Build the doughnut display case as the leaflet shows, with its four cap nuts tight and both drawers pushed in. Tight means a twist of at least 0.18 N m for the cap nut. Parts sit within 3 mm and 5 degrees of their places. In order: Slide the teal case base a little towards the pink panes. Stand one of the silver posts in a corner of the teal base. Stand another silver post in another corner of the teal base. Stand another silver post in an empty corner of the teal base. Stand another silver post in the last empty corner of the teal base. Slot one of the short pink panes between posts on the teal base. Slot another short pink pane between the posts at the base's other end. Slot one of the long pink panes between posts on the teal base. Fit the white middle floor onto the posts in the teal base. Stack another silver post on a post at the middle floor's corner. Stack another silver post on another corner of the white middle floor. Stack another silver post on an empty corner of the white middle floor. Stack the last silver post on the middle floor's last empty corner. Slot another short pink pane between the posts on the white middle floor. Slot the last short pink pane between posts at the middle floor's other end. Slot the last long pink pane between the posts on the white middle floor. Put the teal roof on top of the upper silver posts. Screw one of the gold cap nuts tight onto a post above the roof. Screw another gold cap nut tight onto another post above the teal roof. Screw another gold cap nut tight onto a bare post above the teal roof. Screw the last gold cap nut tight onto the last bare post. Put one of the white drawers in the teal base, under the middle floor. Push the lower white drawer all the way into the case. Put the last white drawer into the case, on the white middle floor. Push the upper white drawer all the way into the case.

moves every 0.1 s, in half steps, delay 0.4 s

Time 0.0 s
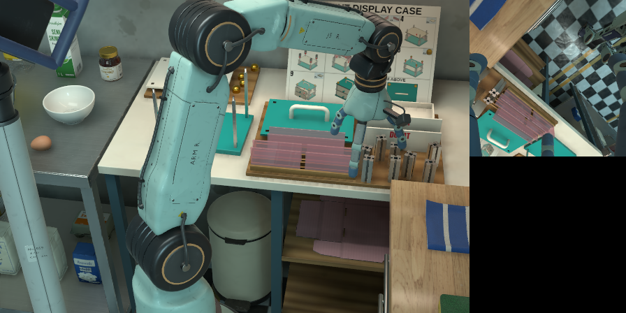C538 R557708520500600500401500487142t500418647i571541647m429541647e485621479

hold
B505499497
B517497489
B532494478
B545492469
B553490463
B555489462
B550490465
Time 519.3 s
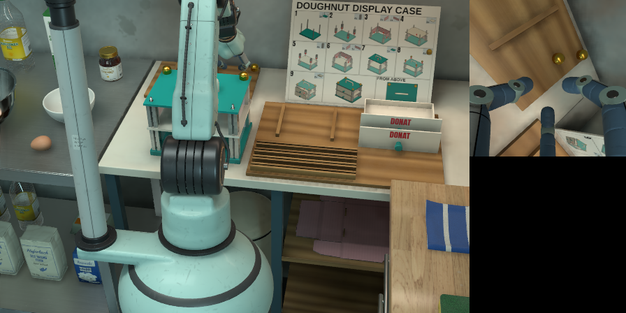C538 R489747677509587548593475527039t500472646i524514646m476514647e478644578

R509542544478500505500
R506534530478500503500
R503524518484500503500
R503516508488500503500
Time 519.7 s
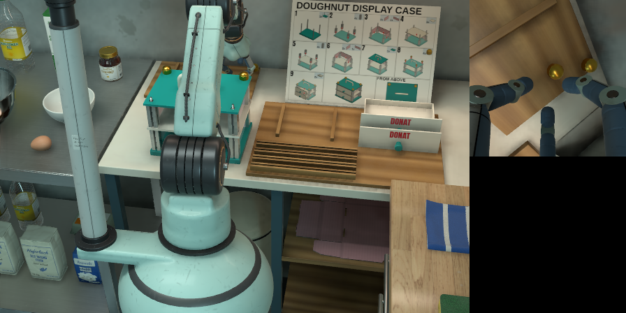C538 R493759690507594534594482530039t500472646i524514646m476514647e480665592

hold
R500502502
hold
R500500500
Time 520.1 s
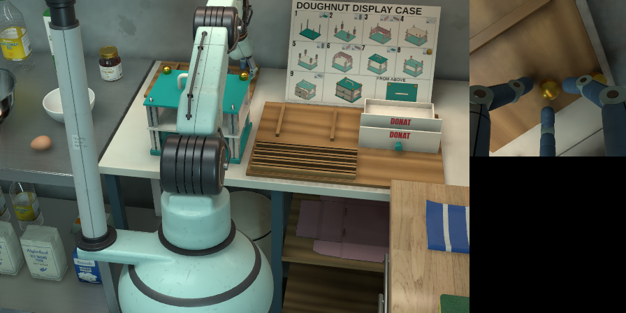C538 R494766695504598520594490532039t500472646i524514646m476514647e482683599

Rm501499500
R502502502t500504499i496497499m506497498
R502504502t500503500i498498500m502499500
R502506502t500504499i496497499m505497499
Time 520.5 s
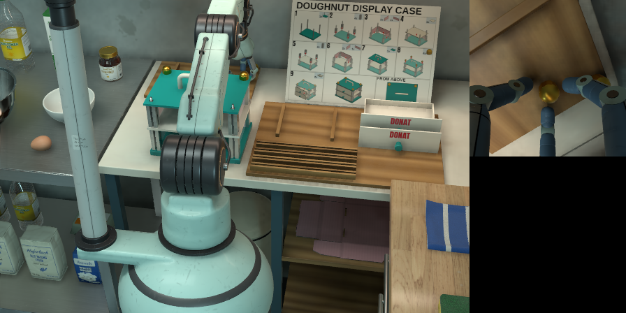C538 R494767695504598519594490532039t500472646i524514646m476514647e482684599

R502504502t500499501i501501501m499501501
Rt500504499i495497498m506497498
R500502502t500499501i501501501m498501501
Rt500504501i496498501m504498501
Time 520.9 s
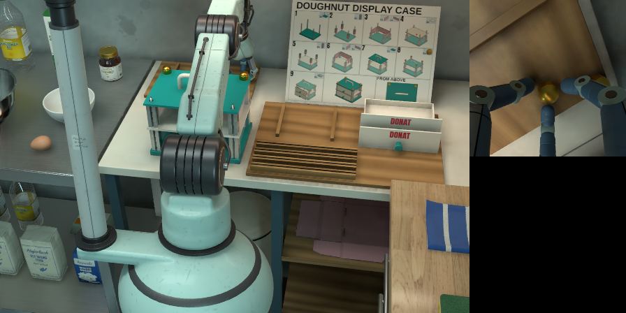C538 R494767695504598519594490532033t500475646i522512646m479512646e482684600

Rt500509501i493496501m502499501
Rt500504500i496498500m504498500
Rt500506500i495497500m505497500
Rt500504498i496497498m504497498
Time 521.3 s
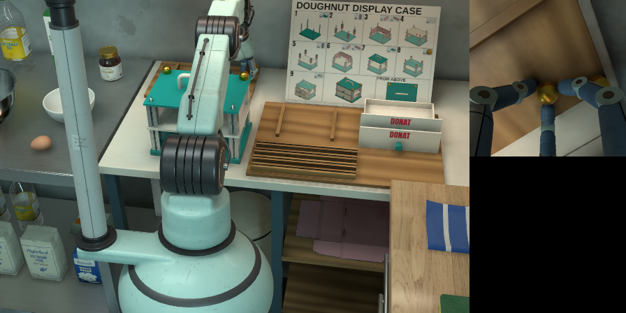C538 R494768696504598519594490532029t500477646i520511646m481511646e482685600

Rt500509496i489494494m510494494
Rt500513493i484490490m516490490
Rt500513493i483490490
Rt500513494i484491491m516490491
Rt500509496i489494494m511493494
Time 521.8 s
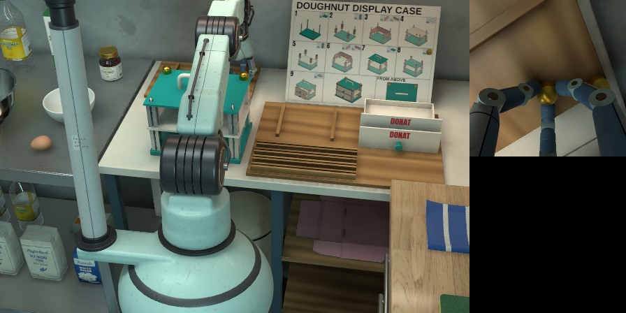C538 R494768696503598519594490532020t500482647i516509647m484510647e482685600

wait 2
R500486496506498498500
R499472490512494495500
R495460480520486493500i488494494m512492494
R492462470521480489500m511493494
R491460458519474487500m512492494
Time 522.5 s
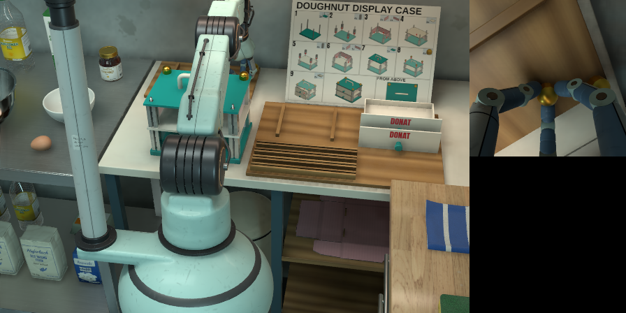C538 R494768696504598519594490532019t500483646i515509646m484510646e482683599

R491464451515470485500t500511495i487493493m514492492
R491464449513468483500t500509496i489494495m512493494
R491466449513470483500
R491464452511470483500
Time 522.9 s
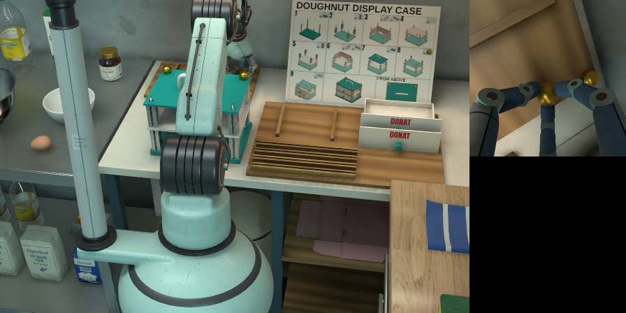C538 R493760691507594534589479541019t500483646i515509646m484509646e480661590

R493458454509468483500
R495452458503468482500
R498448462499470480500i488494494m512492494
R496446466497470480500t500511496i486493493m514491493
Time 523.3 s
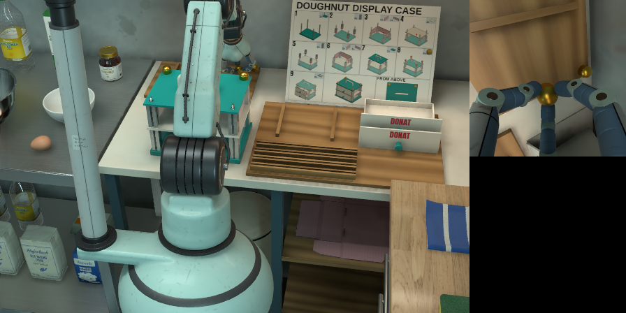C538 R492752680509588546574463556019t500483646i515509646m484510646e478646579

R496444466497468482500t500509496i488494494m512492494
R496444466497468482500t500511495i487493493m514491492
R496446468499468480500t500512494i486492492m516491491
R498450468497468482500i485492492m517490491
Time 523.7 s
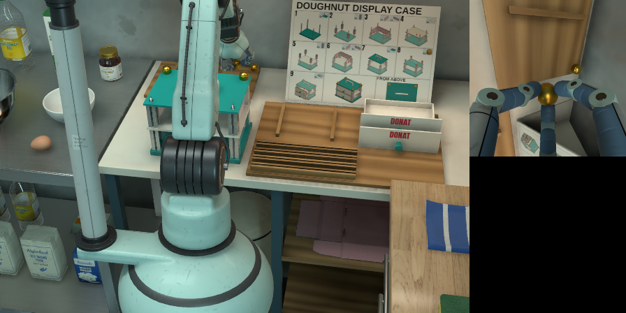C538 R491741672510586550553452570019t500483646i515509646m484509646e477636569

R502456466495468482500t500511495i486493493m515491492
R504466464491468485500t500512494i485492491m516490490
R505476462487468487500t500511495i486493493m515491492
R507482461485468487500t500512494i485492491m516490491
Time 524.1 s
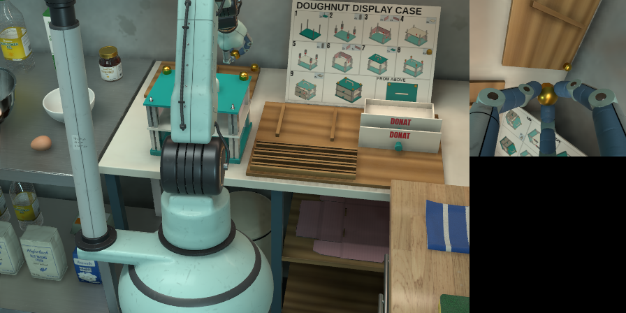C538 R490730665510585552527448581019t500483646i515509646m484510646e476628558

R507484461485468487500t500510495i487493493m514491492
R508484463485468487500t500511494i485492492m515490491
R508482465487468487500t500512494m516490491
R508482463485468489500
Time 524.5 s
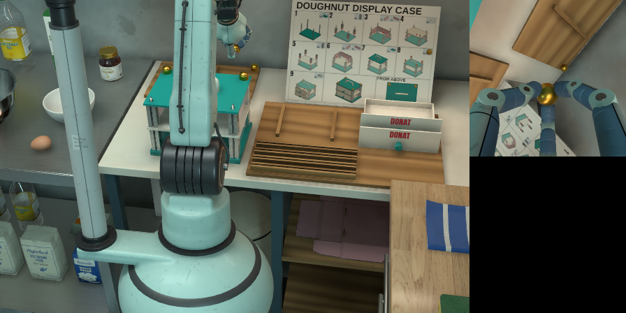C538 R490723656508588548501452588018t500483646i515509646m484510646e476624551

R507482461485468489500t500510495i487494493m514492492
R507484461485466487500t500509496i489495494m512492493
R508484463487466487500t500510495i487494493m514491492
R506488466487466489500t500509496i489495494m512492493
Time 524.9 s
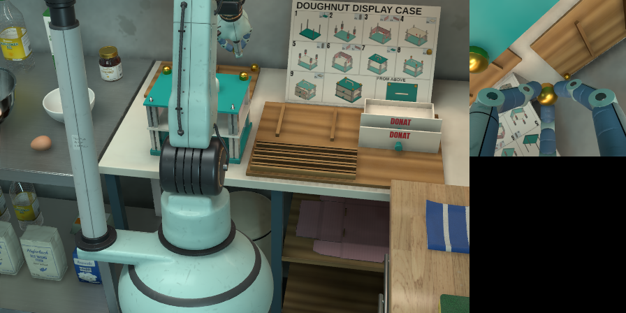C538 R492719648506591540475462589018t500483646i514508646m484509646e476622546

R504492468487468491500t500510495i487493493m514491492
R502496468489466493500t500509496i489494494m513492493
R500500470490464495500i490495495m512493494
R500500470490464497500i489495494
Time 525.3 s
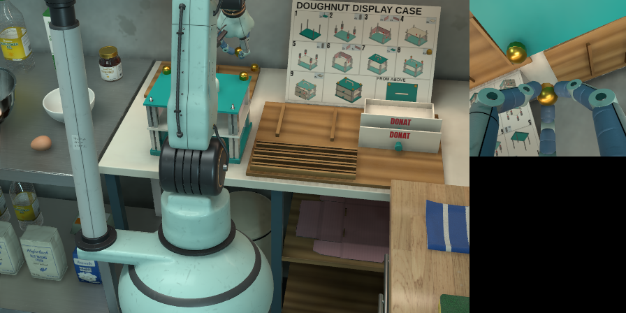C538 R494716640505594533450474583019t500483646i514509646m484509646e476620541

R500498472490464497500i490495495
R498498472490464497500
R498500472490466497500i489494494
R500500472490464495500t500510495i487493493m514491492
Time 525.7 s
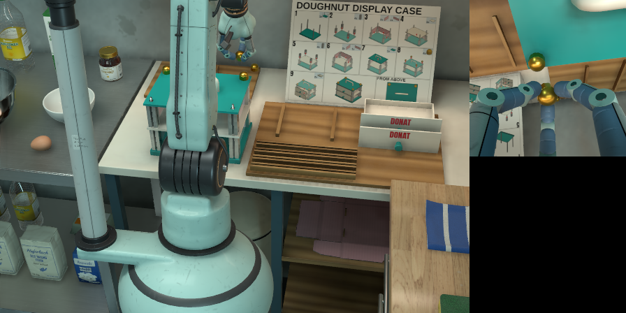C538 R494715633502597526429483568019t500483646i515509646m484509646e476619539

R500500472490464495500t500512494i485493492m516490491
R500500470490464497500i485492492
R500500470490466497500
R500500472490464497500t500510496i487494494m514491493
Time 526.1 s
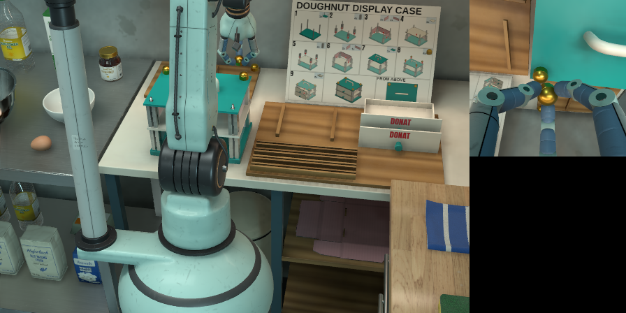C538 R493715626499598519413490548019t500483646i515509646m484509646e476619537

R498500472490464497500t500508497i490495495m512493494
R498500472492464497500
R498500472492464495500t500509496i489494494m513492493
R498500472490464495500t499511495i487494493m514491492
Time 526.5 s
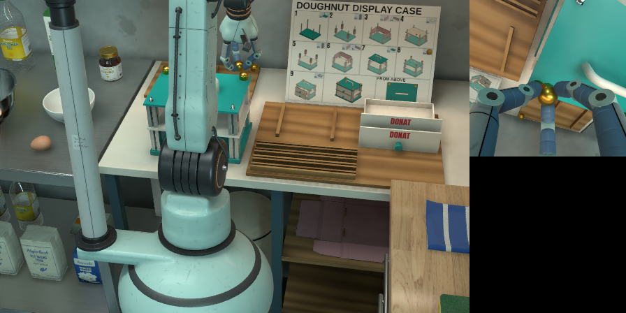C538 R493715620498599511403495523018t500483646i514509646m484509646e476618535

R496500472490464497500t499512494i486493492m516490491
R496504474490464499500i485492492m517490491
R494508476490466499500
R495510478490464499500t499510496i488494494m514491493
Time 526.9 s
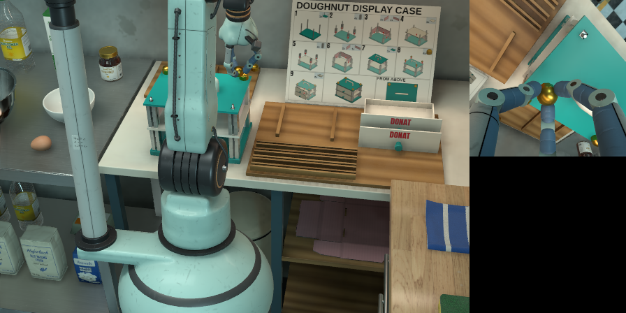C538 R493715613499600504400499496019t500483646i514509646m484509646e475618533

R493510478490464501500t499508496i490495495m512492494
R493510478490464501500
R493510480490464501500
R493510480490464501500t499509496i489495495m513492493
